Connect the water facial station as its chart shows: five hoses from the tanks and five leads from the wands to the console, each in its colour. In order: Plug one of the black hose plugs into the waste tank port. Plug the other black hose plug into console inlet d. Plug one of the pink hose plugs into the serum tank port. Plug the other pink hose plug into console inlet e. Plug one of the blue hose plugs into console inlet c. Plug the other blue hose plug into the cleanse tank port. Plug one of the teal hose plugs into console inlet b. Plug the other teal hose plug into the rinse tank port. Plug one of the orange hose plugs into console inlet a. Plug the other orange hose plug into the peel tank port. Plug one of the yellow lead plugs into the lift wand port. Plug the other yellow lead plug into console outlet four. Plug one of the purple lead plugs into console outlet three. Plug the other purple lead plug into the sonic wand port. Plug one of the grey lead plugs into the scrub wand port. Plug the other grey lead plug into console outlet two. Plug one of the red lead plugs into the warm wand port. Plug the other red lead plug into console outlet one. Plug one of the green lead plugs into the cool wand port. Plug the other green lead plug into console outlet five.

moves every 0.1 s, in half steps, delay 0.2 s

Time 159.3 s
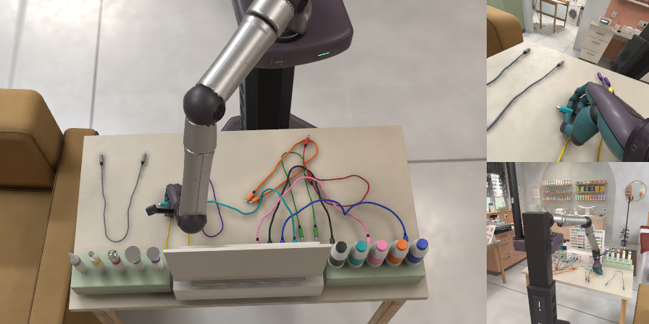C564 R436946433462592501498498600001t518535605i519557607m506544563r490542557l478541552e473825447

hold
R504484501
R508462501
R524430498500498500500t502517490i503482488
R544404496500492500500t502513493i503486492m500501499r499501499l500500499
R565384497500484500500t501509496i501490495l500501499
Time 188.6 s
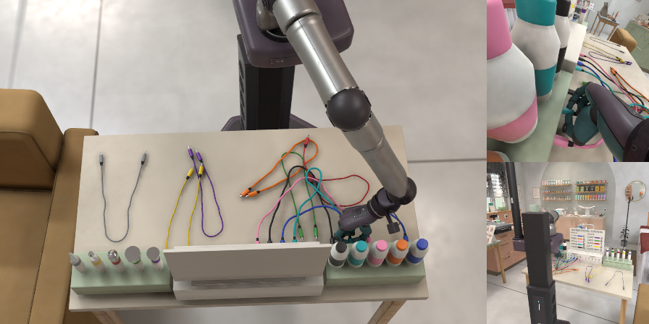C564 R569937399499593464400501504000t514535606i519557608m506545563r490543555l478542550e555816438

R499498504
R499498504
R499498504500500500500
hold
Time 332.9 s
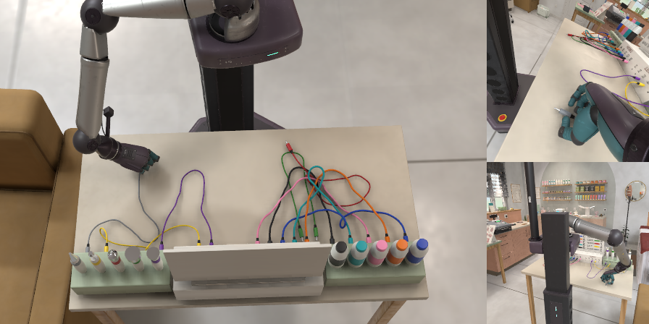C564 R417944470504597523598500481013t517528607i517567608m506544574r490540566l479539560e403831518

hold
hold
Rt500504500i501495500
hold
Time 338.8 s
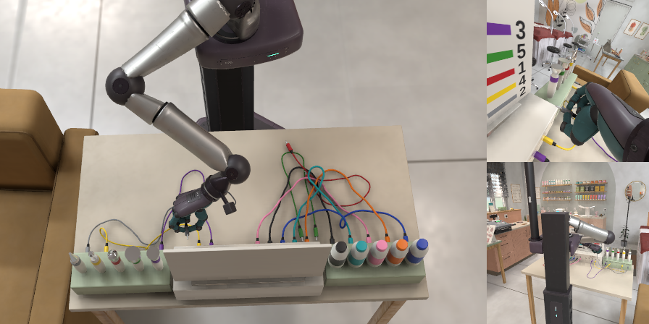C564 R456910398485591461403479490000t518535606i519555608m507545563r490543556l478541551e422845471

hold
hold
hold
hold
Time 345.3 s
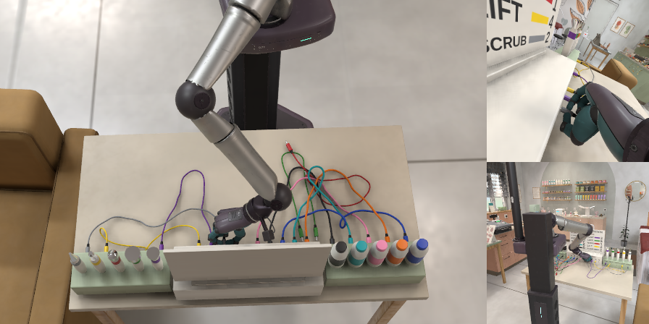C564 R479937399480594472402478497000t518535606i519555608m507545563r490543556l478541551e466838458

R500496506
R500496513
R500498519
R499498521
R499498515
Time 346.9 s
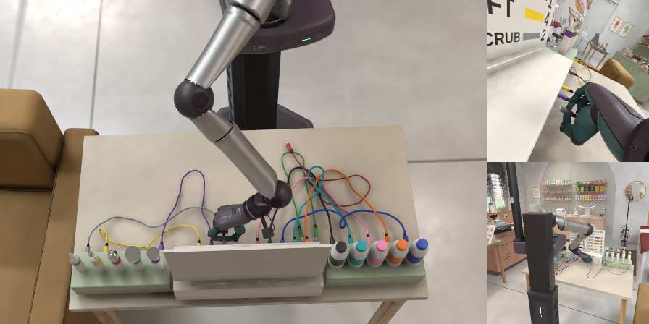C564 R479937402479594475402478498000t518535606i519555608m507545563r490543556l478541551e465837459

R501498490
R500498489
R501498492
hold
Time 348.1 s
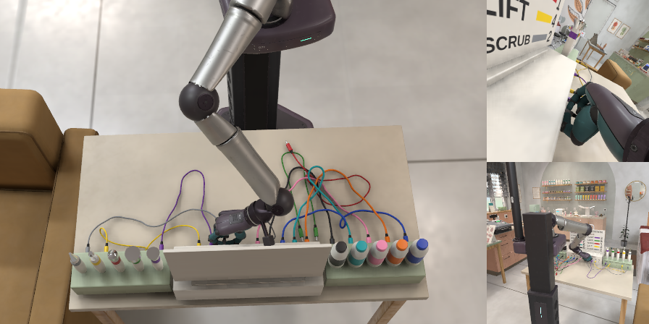C564 R480937399478595478403478499000t518535606i519555608m507545563r490543556l478541551e468838457

R503496484
R503496484
R502496482
R503496480
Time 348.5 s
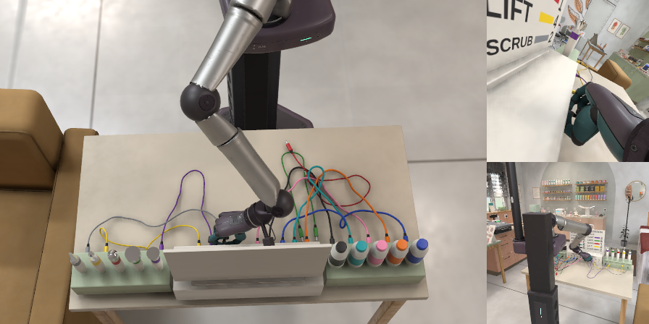C564 R480937398478595478403478499000t516536606i519556608m507545563r490543556l478541551e469838457

R503496480
Rt504514494
hold
R503496492t505516491i504484489
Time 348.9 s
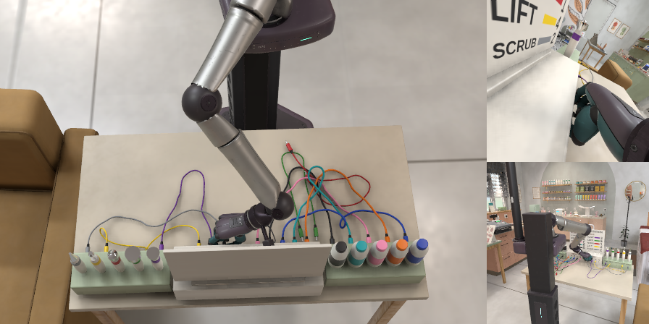C564 R480937396478595478403478500000t515536605i519556608m507545563r490543556l478541551e470838456

R503496499
R501496504
R501498509e492504506
R501498509
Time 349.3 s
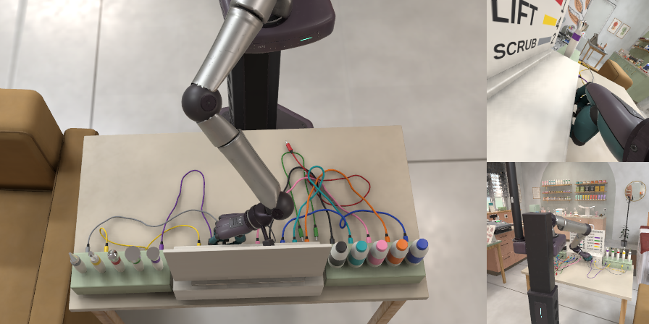C564 R480937396479595477402478499000t515536605i519556608m507545563r490543556l478541551e470838456

hold
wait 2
Rt501508496i502491495
Rt499500500i500499500
Rt500498500i500502500
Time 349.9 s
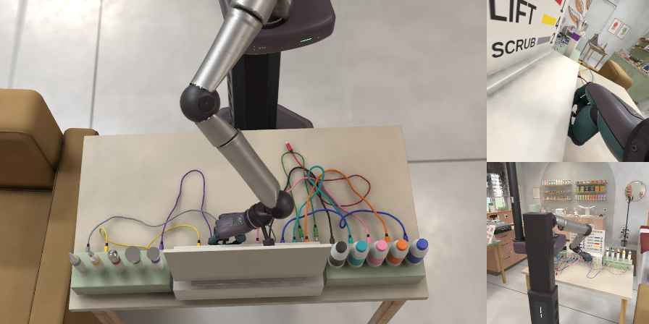C564 R480937397479595477403478499000t517536606i519556608m507545563r490543556l478541551e469838457

Rt500496500i499504499
Rt500493499i499510499m500499503r500499502l500499502
Rt500492502i498510499m500499507r500496503l501497503
Rt500497501i499506500m500498507r500499505l500498505
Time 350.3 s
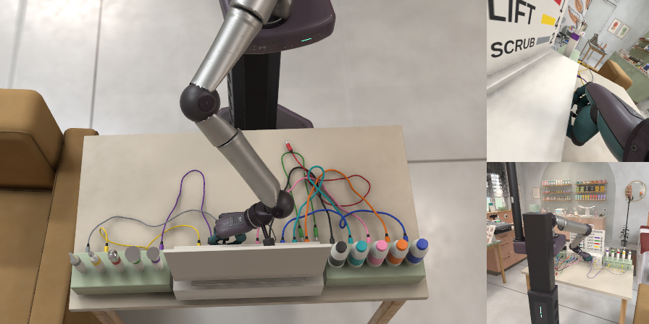C564 R480937397479595477403478499004t517533606i518558608m507545563r490543556l478541551e469838457

Rt501500500i500501500m500500506r500499503
R501488504m500500504r500500502l500500502
R506470508501500498500i500499500m500500503r500501503l501500502
R507452524500502494500r500501504
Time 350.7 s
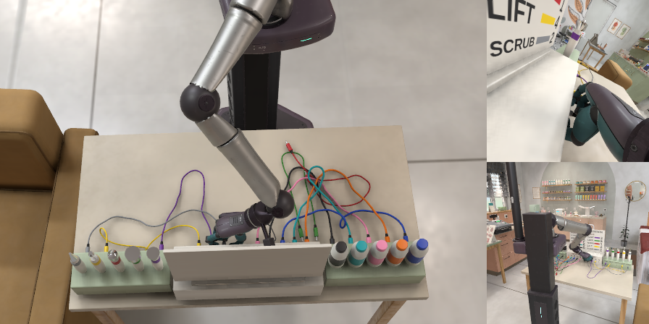C564 R480937397479595477403478499013t517527607i517567607m507543571r490541561l478539556e469838457

R504438548500506487500l501500502
R511438570497520484500r500500502l500500502
R527448580496540486500r500499501
R545462577495558490500
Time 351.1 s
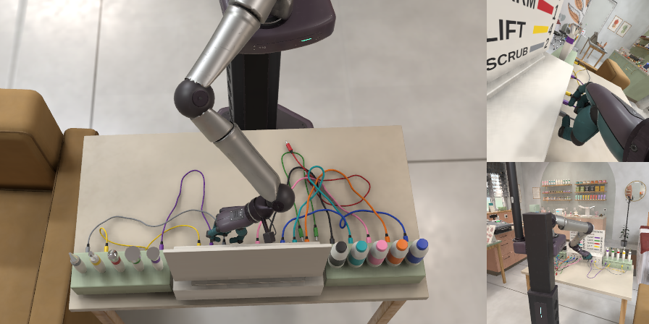C564 R481930400481596478402481500012t517528606i517567607m507543574r490542564l479539558e464833458

R553472572496568494500r500499501e520514490
R557478567495572496500e537494473
R556480564494572498500e544476465
R556480564496572499500e545462463
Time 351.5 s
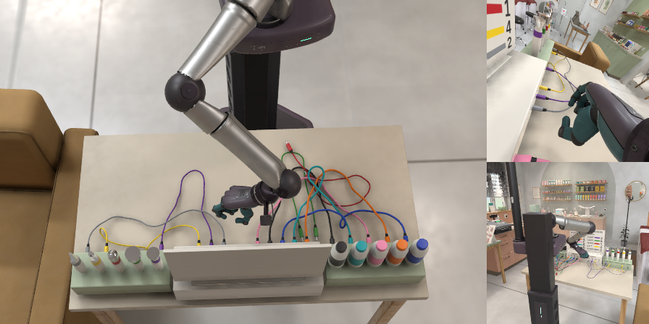C564 R486923413482596480405489529012t517528606i517567607m507543574r490541566l478539559e461833460

R556482564496572501500e547456464
R556484564496574501500e544454467
R556488564496574501500e540456472
R555492566496574501500e525478483
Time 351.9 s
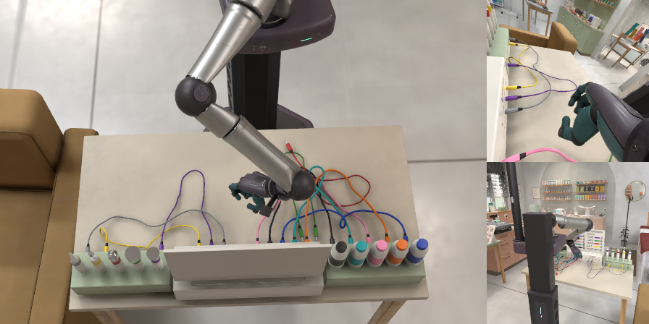C564 R496920424476596485425491565012t517528606i517567607m507543574r490540566l478539559e468827454

R555498566496574501500e508504496
R556504564495574502500e490526509
R554510564497574503500
R554514562497574503500
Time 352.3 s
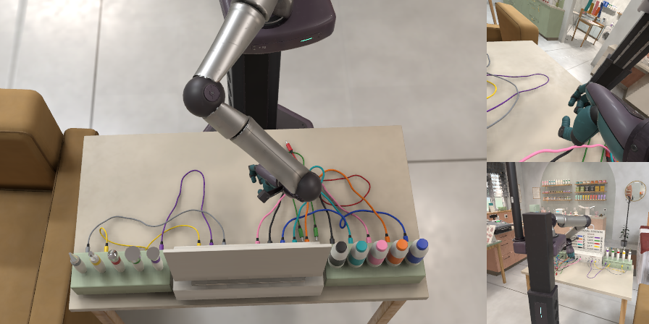C564 R505918436470595493459494591012t517528606i517567607m507543574r490540566l478539559e472822451

R554518562497574503500
R556520564497572503500
R554524564497572503500
R554528564499572504500
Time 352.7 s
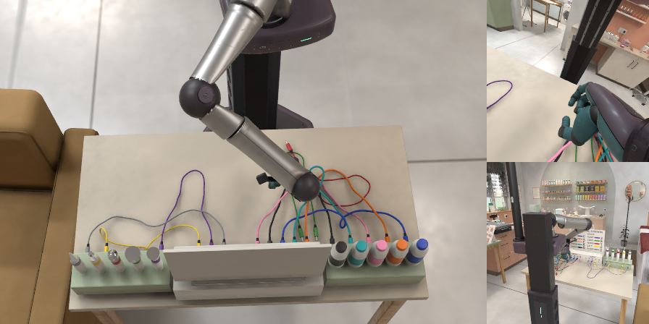C564 R514920447468595505502496600012t517528606i517567607m507543574r490540566l478539559e469828454

R553532561499572504500e460546541
R550534562499572504500
R550536562499572504500
R550534562501570504500e462528542
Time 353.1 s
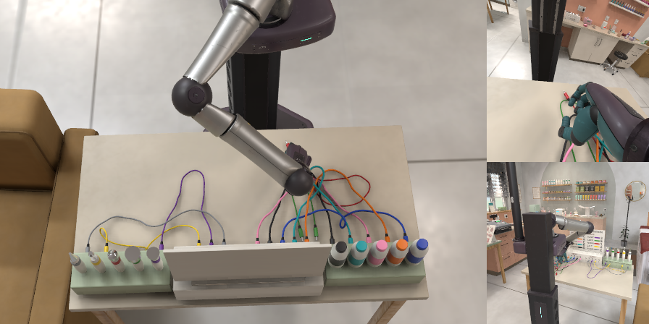C564 R523925458470594517543498590012t517528606i517567607m507543574r490540566l478539559e463835459

R547532559501568504500e468510531
R541526553501558503500e472502524
R528520540499544502500e477504522
R518514526500528500500
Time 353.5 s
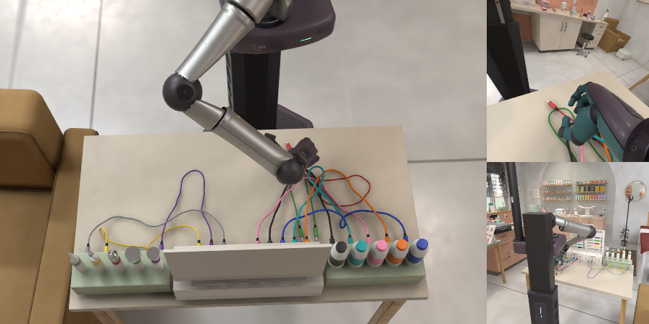C564 R532931469476593528576500565012t517528606i517567607m507543574r490540566l478539559e457840466

hold
hold
hold
hold
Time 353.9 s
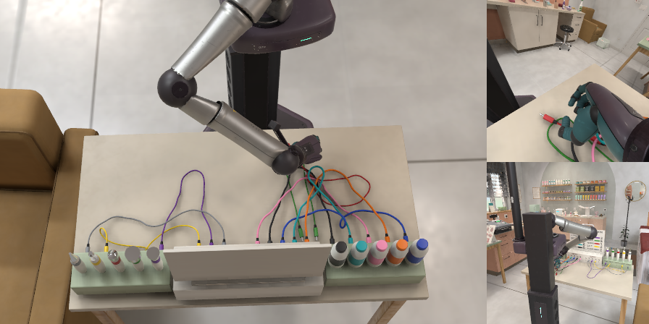C564 R536934474481593533588501548012t517528606i517567607m507543574r490540566l478539559e454841469

hold
hold
R497500503
hold
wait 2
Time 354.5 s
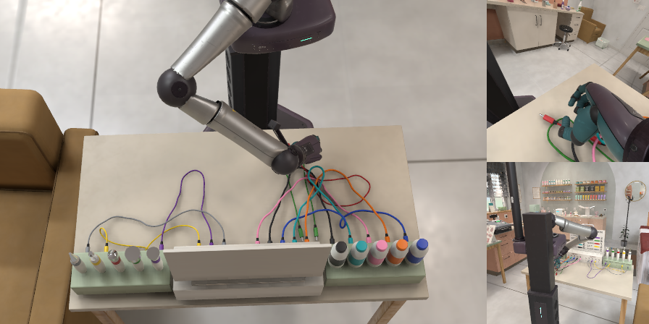C564 R536934474482593533588501547012t517528606i517567607m507543574r490540566l478539559e453841469

R493506508494504498500
R484512516491506497500
R470524525484512492500
R461532533480514491500
R466540530480512491500
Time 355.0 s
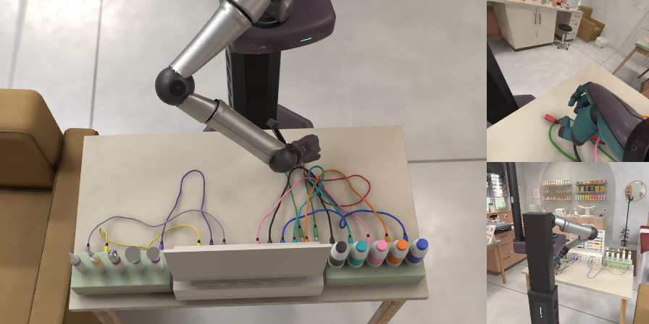C564 R535935475483594531589501546012t517528606i517567607m507543574r490540566l478539559e451841471

R477542524486508493500
R490538511
R496530505
hold
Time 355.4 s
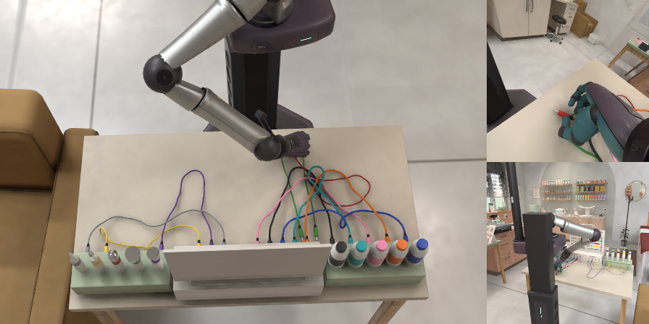C564 R530942479490597522592501540012t517528606i517567607m507543574r490540566l478539559e444842481

R499508502
hold
hold
hold
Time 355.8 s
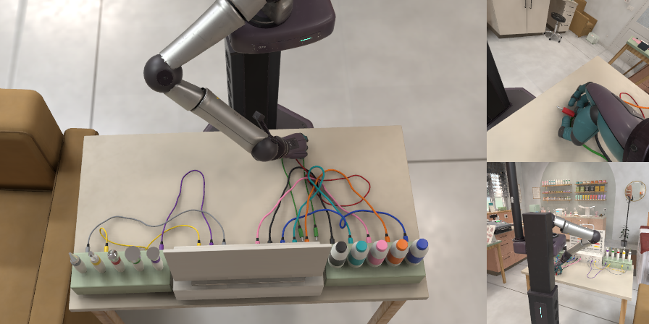C564 R529946480491597521592501539012t517528606i517567607m507543574r490540566l478539559e444844482

hold
Rt500504500i501495500
hold
Ri500495500
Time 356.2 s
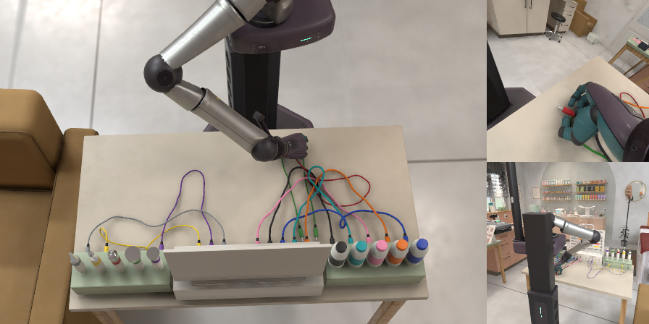C564 R529946480491597521592501539012t517528606i517567607m507543574r490540566l478539559e444844482

Rt500502500i500495500
Ri500495500
Rt500502500i501495500
Rt500503500i501495500
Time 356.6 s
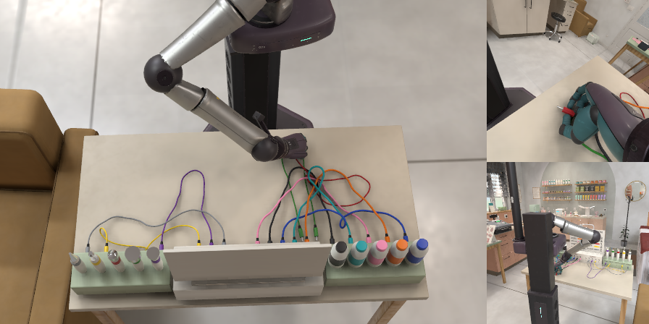C564 R529946480491597521592501539006t518532606i518561608m507543574r490540566l478539559e444844482

Rt500502499i500498499
R501502503t501508496i501492495m500500498r500500498l501501498
Rt502515491i503487490m500500497r500500497
R501504503t502516491i503485490m500500497r500500497l501500497
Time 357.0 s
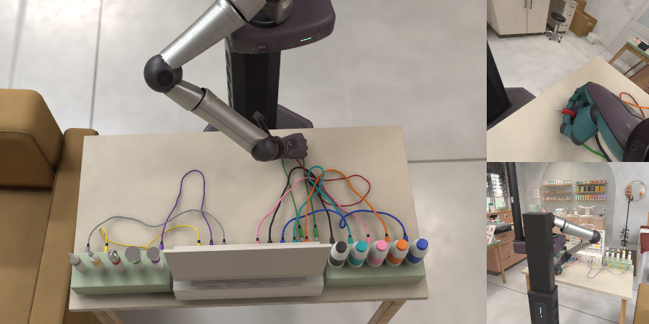C564 R529946480491597521592501539002t517533606i519556608m507543574r490540566l478539559e444844482

Rt502517491i503485491m500500497r500500497l500500498
R500502500m500500497r500500497l500500498
R500504500m500500497r500500497l501500498
Rm500500497r500500497l501501498
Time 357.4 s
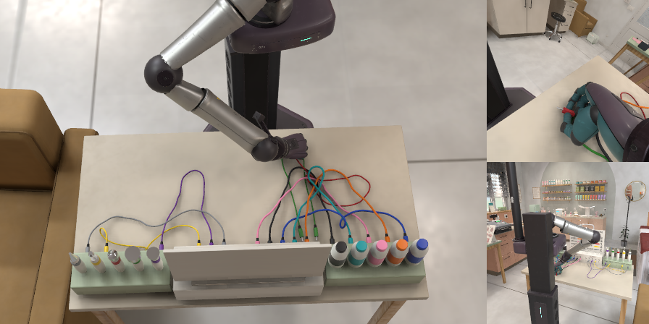C564 R529946480491597521592501539000t518535605i519555607m507543570r490540563l479539556e444844482

R499502502
Rm500500497r500501497l500500498
hold
Rm500501498l500501498
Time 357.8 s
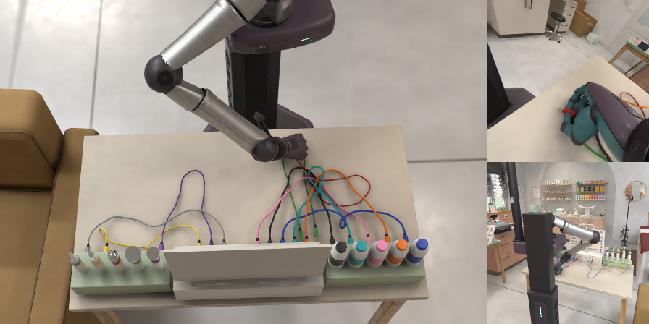C564 R529946480491597521592501539000t517535605i519555607m507543566r490540559l479540554e444844482

hold
Rm500501499r499501499l500501499
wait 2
R498482499r500502499
R492462497
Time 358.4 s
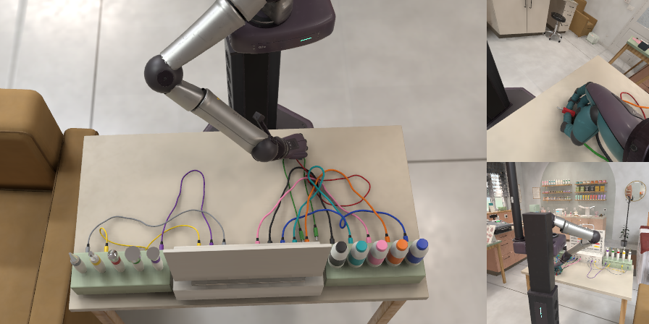C564 R529946480491597521592501539000t517535605i519555607m507545563r490542556l478541551e444844482

R472434490500496500500
R445418482500488500500
R408414478501474503500
R381420477501462503500e464424523
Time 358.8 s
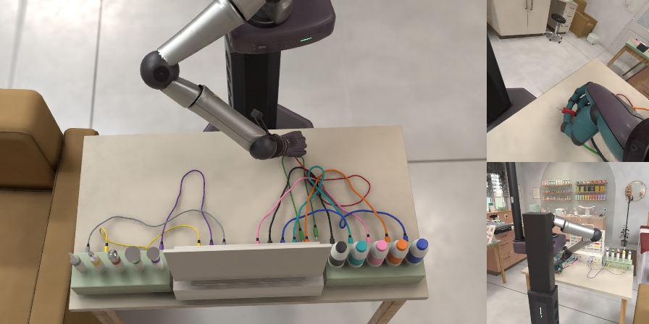C564 R526939478490597520592501540000t517535605i519555607m507545563r490543556l478541551e442840482

R364424477504452501500e465424528
R356426476504448501500e472426524
R353424478504446501500
R353422478503446503500
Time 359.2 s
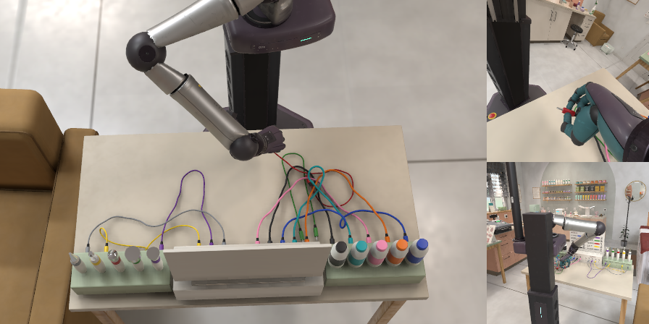C564 R506925474485597518580501559000t517535606i519555607m507545563r490543556l478541551e435827486

R356418481503448503500
R360418482504448506500e491418518
R361416485502448505500
R361414485502446505500
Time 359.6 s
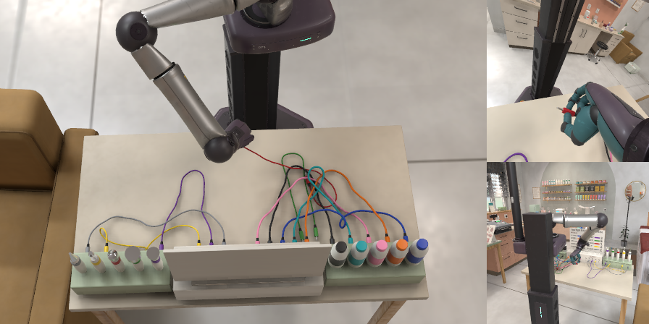C564 R481912470479597513558501581000t517535606i519555607m507545563r490543556l478541551e432812490

R360410487502446505500
R362410487502446505500e502414535
R362410489502448505500e502420543
R364410490502448505500e504424548
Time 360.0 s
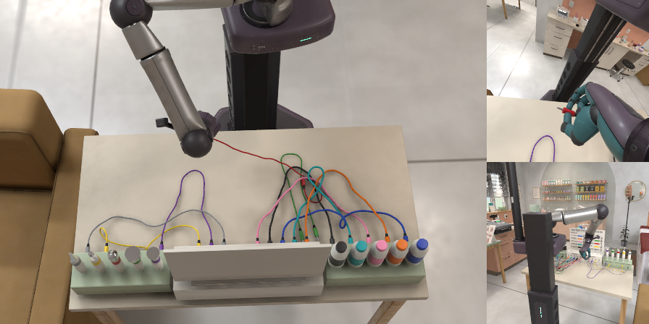C564 R457897467474596507530501595000t517535606i519555607m507545563r490543556l478541551e431797495

R364408490501448504500t504516490e507424551
R364408490501446504500e510426555
R363410485500444506500e512432555
R362418481500442506500
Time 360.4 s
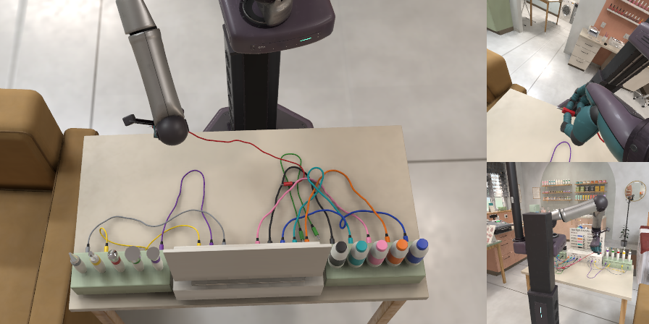C564 R433882464472596499499501600000t518535605i519555607m507545563r490543556l478541551e431784503

R371438469498436506500
R384462457498432506500
R409498440498430506500
R432534427498428506500
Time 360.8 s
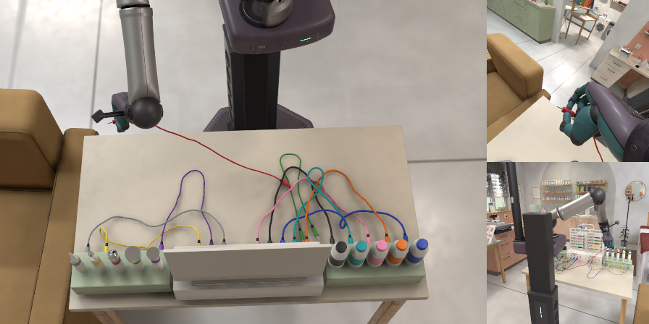C564 R409869459472595488464501593000t519536605i519555607m507545563r490543556l478541551e433773512

R463574413498430506500e481550476
R491604406496432505500e477572462
R514622401495438502500e478588448
R528630404495442502500e485592442
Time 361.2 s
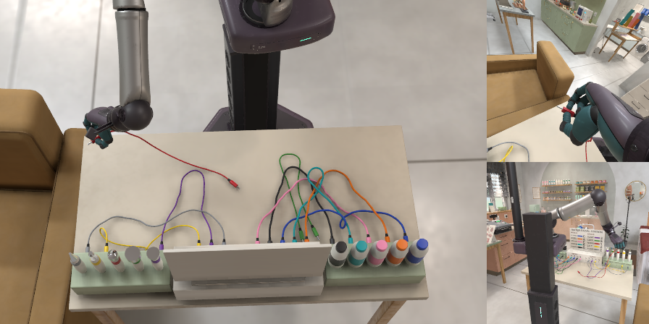C564 R398875446477594477430500571000t519536605i519555607m507545563r490543556l478541551e432775512

R533634406495444502500e490598439
R535638408496446501500e496602439
R535638408496446501500e504602440
R535636408496448501500e511608440
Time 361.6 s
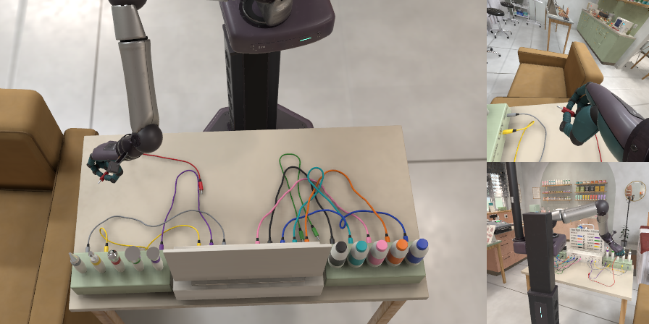C564 R401897429485594468410500543000t519536605i519555607m507545563r490543556l478541551e429790503

R534634410496450501500e517608440
R533626414496454501500
R528610427496464499500
R524588438496476499500
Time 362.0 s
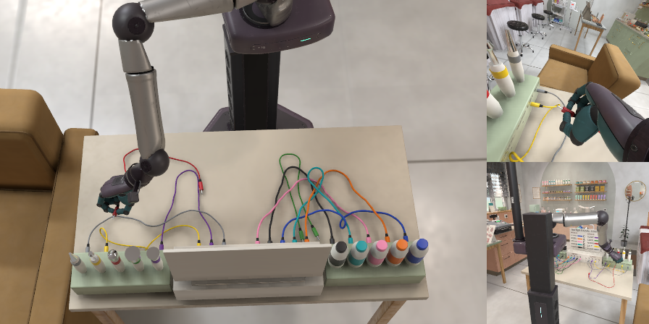C564 R406920413495593464401500514000t519536605i519555607m507545563r490543556l478541551e430808493

R516568455498486499500
R513552464t501516491e525558473
R507532479
hold
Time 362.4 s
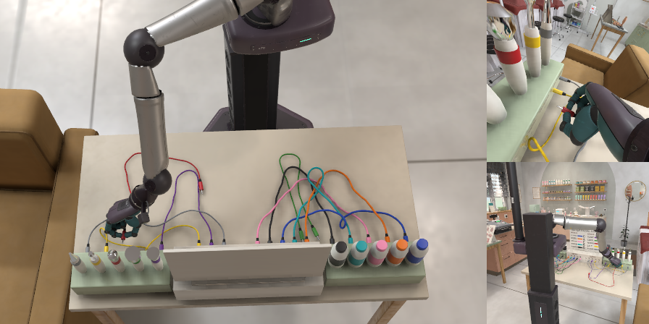C564 R410935403500593463400500500000t519536605i519555607m507545563r490543556l478541551e435821485

hold
hold
hold
hold
hold
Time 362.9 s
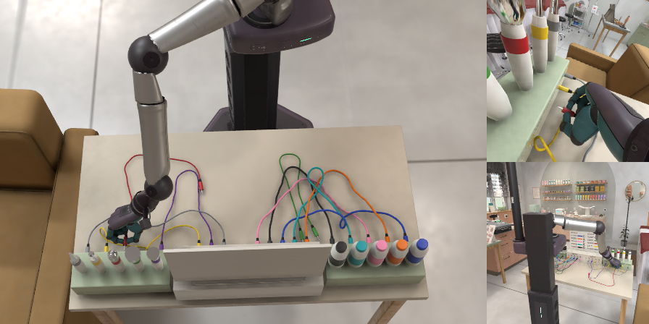C564 R410938401501593462400500499000t519536605i519555607m507545563r490543556l478541551e437826483

R504498501
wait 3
R502500494502498501500
R502502488502496501500
R503502486
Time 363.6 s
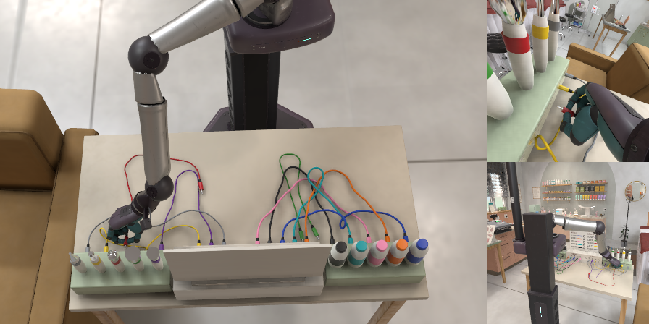C564 R410938400501593462400500499000t519536605i519555607m507545563r490543556l478541551e437826483

R502500488
R501498490
R501496490
R501494490
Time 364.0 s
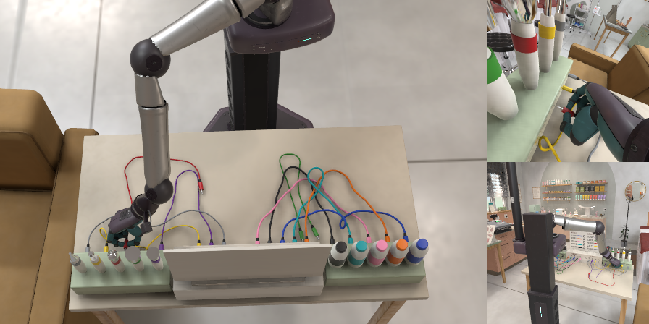C564 R411938398501593463400500498000t519536605i519555607m507545563r490543556l478541551e439827481

R501492492
R500492494
hold
hold
